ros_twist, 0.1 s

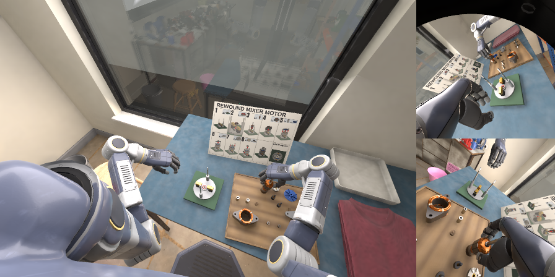R 470 -130 95, 0 0 -100, 10 100 0, 31, tips 15 24 124, 24 69 125, 5 69 125, -9 40 61, -20 39 55. L 350 286 154, 10 -18 -98, -46 87 -21, 19, tips 15 -30 125, 21 -64 125, 4 -65 126, -12 -65 122, -28 -67 109. Base. Camera 105 27 765, 60 22 -77, 34 -94 0

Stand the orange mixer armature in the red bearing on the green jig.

right_twist: {linear: {x: 0.002, y: -0.005, z: 0.026}, angular: {x: 0.00, y: 0.00, z: 0.00}}
right_gripper: {position: 0.016}
right_thumb: {thumb_x: 0.000, thumb_y: 0.000, thumb_z: 0.000}
right_index: {index_x: 0.000, index_y: 0.000, index_z: 0.000}
right_middle: {middle_x: 0.000, middle_y: 0.000, middle_z: 0.000}
right_ring: {ring_x: 0.000, ring_y: 0.000, ring_z: 0.000}
right_little: {little_x: 0.000, little_y: 0.000, little_z: 0.000}
left_twist: {linear: {x: 0.000, y: 0.000, z: 0.000}, angular: {x: 0.00, y: 0.00, z: 0.00}}
left_gripper: {position: 0.019}
left_thumb: {thumb_x: 0.000, thumb_y: 0.000, thumb_z: 0.000}
left_index: {index_x: 0.000, index_y: 0.000, index_z: 0.000}
left_middle: {middle_x: 0.000, middle_y: 0.000, middle_z: 0.000}
left_ring: {ring_x: 0.000, ring_y: 0.000, ring_z: 0.000}
left_little: {little_x: 0.000, little_y: 0.000, little_z: 0.000}
cmd_vel: {linear: {x: 0.000, y: 0.000}, angular: {z: 0.00}}
